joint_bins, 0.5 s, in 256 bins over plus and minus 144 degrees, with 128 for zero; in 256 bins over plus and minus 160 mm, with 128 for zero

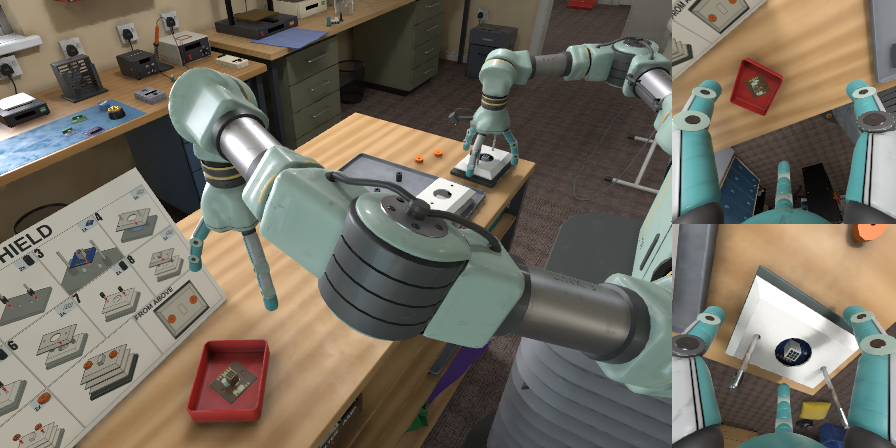R joints 99 68 -101 101 -120 105 -84, 457 -420 40, 0 1 -100, -12 -99 -1, 141, tips 0 -78 147, 68 39 147, -68 39 147. L joints 121 37 -115 65 -105 118 -106, 579 328 220, 0 0 -100, 0 -100 0, 142, tips 0 82 147, 71 -41 147, -71 -41 147. Torso joints 306. Base. Camera 208 636 655, 45 -64 -62, -84 -54 -5

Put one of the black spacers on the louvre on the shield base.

136 127 128 126 127 138 122 255 128 128 128 128 128 128 128 128 128 128 128 128 128 128 128 128 255 128 128 128 128 128 128 128 128 128 128 128 128 128
